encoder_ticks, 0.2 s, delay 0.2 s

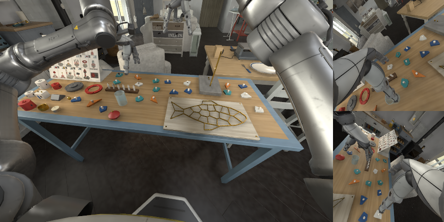R joints 107 23 -47 44 96 -87 -19, 757 41 334, 0 0 -100, 38 92 0, 104, tips 9 -10 133, 26 112 135, 6 113 135, -11 42 76. L joints 75 68 -46 122 70 -93 67, 632 236 213, 0 0 -100, -100 0 0, 104, tips 9 10 133, 26 -112 135, 7 -113 135, -11 -43 72. Torso joints 555. Base. Head 7 45. Camera 136 12 441, 69 9 -72, 13 -99 0
3263,2309,1517,2544,3140,1063,1831,104,9,-10,133,26,112,135,6,113,135,-11,42,76,2905,2821,1522,3433,2849,994,2807,104,9,10,133,26,-112,135,7,-113,135,-11,-43,72,555,0,0,2048,2130,2564

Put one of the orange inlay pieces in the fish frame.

3226,2341,1485,2633,3154,1106,1877,87,11,2,134,26,102,136,6,103,135,-11,43,72,2873,2852,1541,3437,2864,1039,2747,86,11,-2,134,26,-102,136,7,-102,135,-11,-43,72,554,0,0,2048,2130,2564
